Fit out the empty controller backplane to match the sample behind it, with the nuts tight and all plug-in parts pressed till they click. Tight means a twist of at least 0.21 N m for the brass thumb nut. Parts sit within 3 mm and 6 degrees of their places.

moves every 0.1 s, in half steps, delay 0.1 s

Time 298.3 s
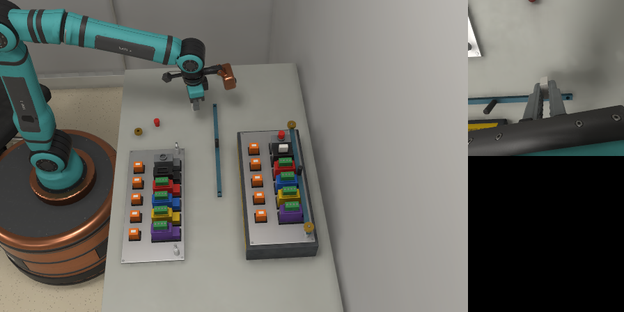C555 R471821527500600501477499597011

R451468363497510499500
R452470365497510499500
R451470363497512499500
R451472363498512501500
R451476363498512501500
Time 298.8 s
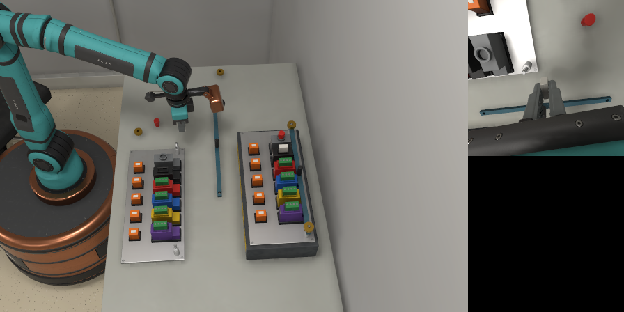C555 R461814499501600501484499599011

R451482363498510501500
R451490363498510501500
R455502377498510501500
R462516398498508501500
R473522429
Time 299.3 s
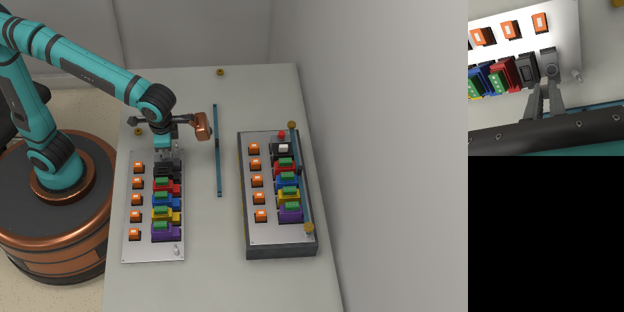C555 R452812472500600501492499600011

R485516461
hold
R496500497
hold
hold
hold
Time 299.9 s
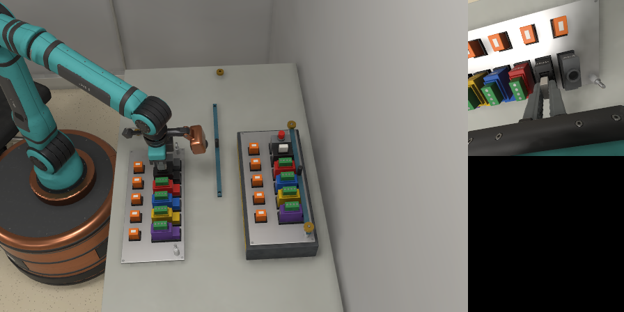C555 R449815465500600500493500600011

hold
R497498504
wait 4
R498502501500502500500
R498506501
R498510501
